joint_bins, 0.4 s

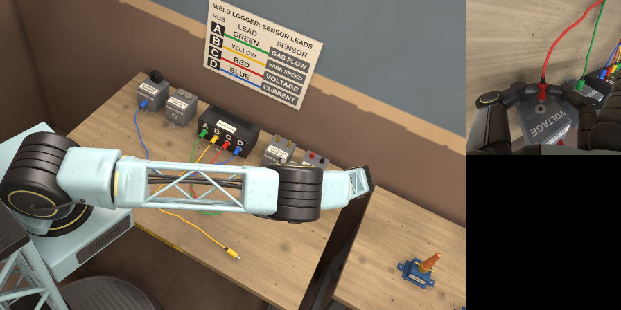R joints 52 83 41 65 -18 61 -127, 760 -268 42, -2 56 -83, -21 81 55, 8, tips 0 -18 157, 30 126 156, 0 13 159, -30 126 155. Torso joints 717. Base. Camera -102 -538 1227, 53 35 -77, 67 -73 13

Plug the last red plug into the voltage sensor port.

123 130 127 118 127 137 128 0 128 128 128 128 128 128 128 128 128 128 128 128 128 128 128 128
